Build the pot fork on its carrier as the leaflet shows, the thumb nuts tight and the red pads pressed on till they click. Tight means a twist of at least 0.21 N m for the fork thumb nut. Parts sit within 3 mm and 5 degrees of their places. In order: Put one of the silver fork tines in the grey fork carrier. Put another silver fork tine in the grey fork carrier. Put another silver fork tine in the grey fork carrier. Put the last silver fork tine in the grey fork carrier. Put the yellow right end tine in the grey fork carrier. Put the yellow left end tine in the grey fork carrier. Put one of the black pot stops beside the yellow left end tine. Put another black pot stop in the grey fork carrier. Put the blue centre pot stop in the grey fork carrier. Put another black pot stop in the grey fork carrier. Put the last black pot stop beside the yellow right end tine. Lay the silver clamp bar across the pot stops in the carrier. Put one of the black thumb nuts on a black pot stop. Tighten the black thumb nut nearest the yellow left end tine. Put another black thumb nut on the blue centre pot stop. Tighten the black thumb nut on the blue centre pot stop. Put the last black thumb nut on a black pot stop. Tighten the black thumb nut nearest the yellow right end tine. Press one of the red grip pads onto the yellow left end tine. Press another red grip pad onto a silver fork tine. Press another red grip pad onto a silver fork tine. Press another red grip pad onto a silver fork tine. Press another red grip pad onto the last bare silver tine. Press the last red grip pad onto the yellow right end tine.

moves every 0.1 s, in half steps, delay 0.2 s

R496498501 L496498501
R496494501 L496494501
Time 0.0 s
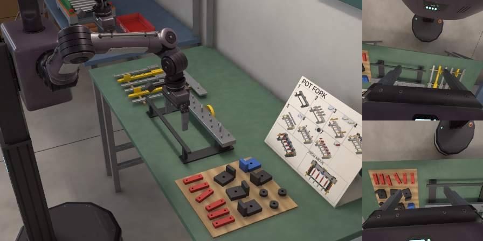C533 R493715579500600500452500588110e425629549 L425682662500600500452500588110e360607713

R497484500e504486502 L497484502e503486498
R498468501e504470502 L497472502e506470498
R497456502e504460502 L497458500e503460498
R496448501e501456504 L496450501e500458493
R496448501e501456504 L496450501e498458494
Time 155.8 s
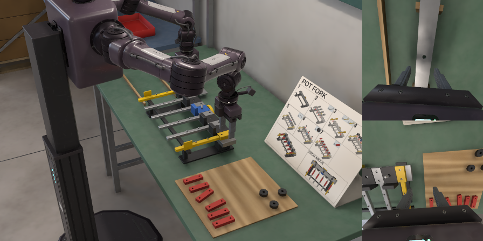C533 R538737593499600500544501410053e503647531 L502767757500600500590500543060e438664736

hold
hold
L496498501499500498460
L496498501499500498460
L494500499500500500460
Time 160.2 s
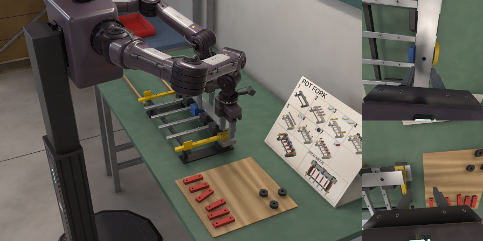C533 R538737593499600500544500410053e503646532 L521744650500600500590500543040e466648692

hold
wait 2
L495496504
hold
L495496504
hold
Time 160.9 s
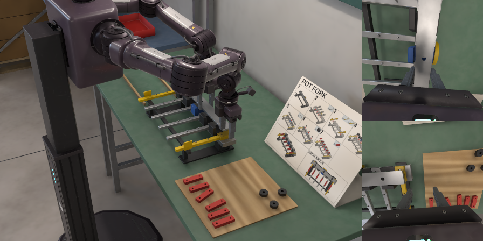C533 R538737593499600500544501410053e503646531 L521745650500600500590500543040e466649693

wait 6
L497498502
L497502502501500502500
L496510501
L497516500
L498520501
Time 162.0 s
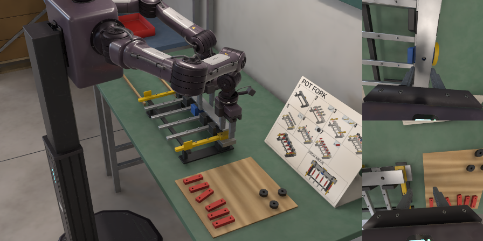C533 R538737593499600500544501410053e503646531 L521747650499600500590500543040e466650692

L496522501
L496516501
L496508501
L495502504
hold
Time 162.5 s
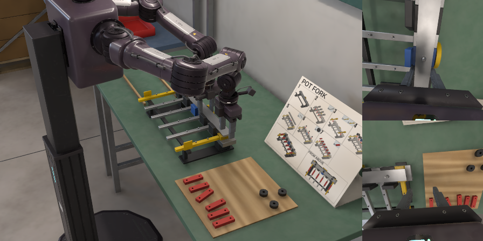C533 R538737593499600500544501410053e503646531 L521751650500600500590500543040e466653690

hold
hold
L495504504500500500514
hold
hold
hold
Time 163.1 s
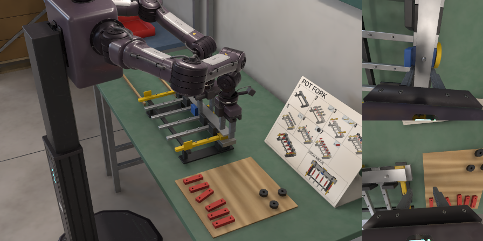C533 R538737592499600500544501410053e503646532 L521751650500600500590500543040e465653691

L496504501
hold
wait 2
R499498496 L496496501
R506498488499500498496 L494486502
R518498470499498498500 L492460506
